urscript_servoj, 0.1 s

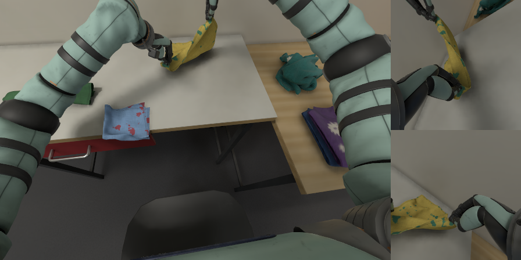R joints 90 47 -44 88 87 -105 92, 663 -124 1012, 7 13 -99, 99 -9 6, 0, tips 11 43 100, 17 40 102, 4 47 104. L joints 77 32 -39 87 82 -92 44, 621 21 897, 1 0 -100, -77 64 -1, 0, tips 12 -44 100, 18 -46 105, 4 -43 103. Torso joints 155. Base. Head -8 50. Camera 193 -11 1244, 43 -9 -90, -13 -99 3
servoj([1.5756, 0.8252, -0.7615, 1.5363, 1.5128, -1.8412, 1.6085]) # right
rq_move(255) # right
set_thumb([0.011, 0.043, 0.100]) # right
set_index([0.017, 0.040, 0.102]) # right
set_middle([0.004, 0.047, 0.104]) # right
servoj([1.3447, 0.5601, -0.6787, 1.5222, 1.4251, -1.6083, 0.7714]) # left
rq_move(255) # left
set_thumb([0.012, -0.044, 0.100]) # left
set_index([0.018, -0.046, 0.105]) # left
set_middle([0.004, -0.043, 0.103]) # left
set_torso([0.155])
set_base([0.000, 0.000, 0.0000])
set_head([-0.1390, 0.8721])

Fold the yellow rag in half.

set_thumb([0.016, 0.062, 0.087]) # right
set_index([0.016, 0.026, 0.094]) # right
set_middle([0.004, 0.036, 0.099]) # right
servoj([1.3603, 0.5615, -0.6756, 1.5152, 1.4397, -1.6181, 0.7743]) # left
set_thumb([0.017, -0.063, 0.087]) # left
set_index([0.016, -0.026, 0.094]) # left
set_middle([0.004, -0.036, 0.099]) # left
